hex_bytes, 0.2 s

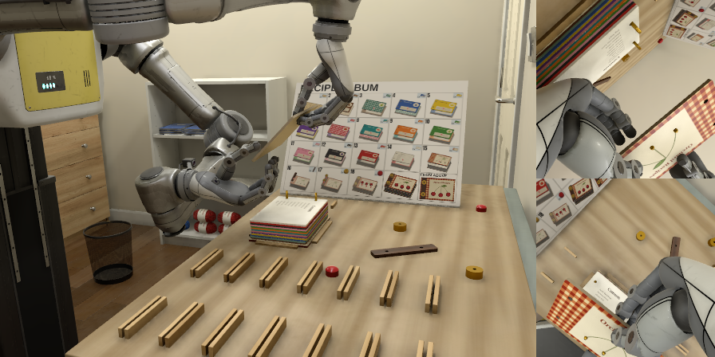R 62 116 909, -66 70 26, 70 70 -14, 0, tips 17 41 134, 25 57 136, 6 57 134, -11 54 131. L -17 189 899, 66 -71 -26, -70 -70 12, 27, tips 15 -29 134, 25 -72 135, 7 -73 135, -11 -73 132. Base. Camera 1198, -1 25 97, 100 4 0

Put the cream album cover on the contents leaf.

7F68057FB800800800FFF8008008008008008008008008008008008007F8801800800800800BE780080080080080080080080080080080D800800800800
